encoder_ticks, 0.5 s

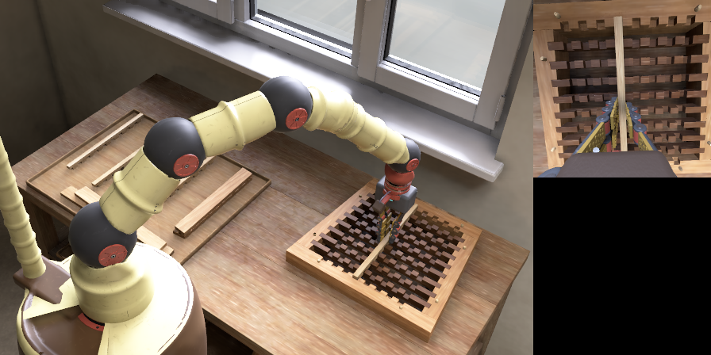R joints 27 46 27 61 0 46 -25, 671 -325 70, 0 0 -100, -3 -100 0, 13. Torso joints 259. Base. Camera -485 -761 1388, 59 43 -68, 58 -81 0
2355,2575,2355,2740,2049,2568,1758,13,259,0,0,2048

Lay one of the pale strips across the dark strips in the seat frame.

2355,2579,2356,2738,2049,2563,1759,9,259,0,0,2048
